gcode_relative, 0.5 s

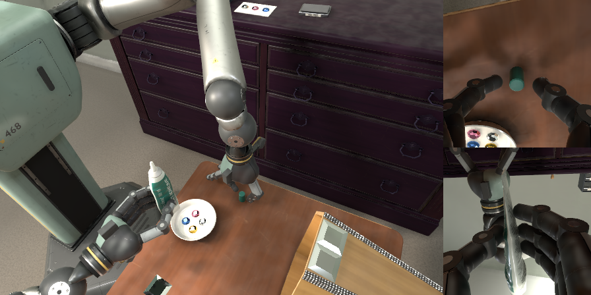R 448 -7 163, 24 97 1, -97 24 -1, 11, tips 0 -21 144, 23 5 145, 0 7 146, -23 9 147. L 550 156 34, 1 0 -100, 97 -25 1, 32, tips 0 26 145, 23 -98 133, 0 -23 146, -23 -98 134. Camera 757 -224 698, -37 56 -75, 88 47 -8

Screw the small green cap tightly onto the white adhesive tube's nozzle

T1 G91 G1 X0.0 Y0.0 Z0.0 A0.0 B0.0 C0.0 S0.0
T2 G91 G1 X0.4 Y0.0 Z-6.2 A0.0 B0.0 C0.0 S31.9
T2 M100 (index) 0.0 -1.6 -0.8
T2 M100 (ring) 0.0 -1.7 -1.9
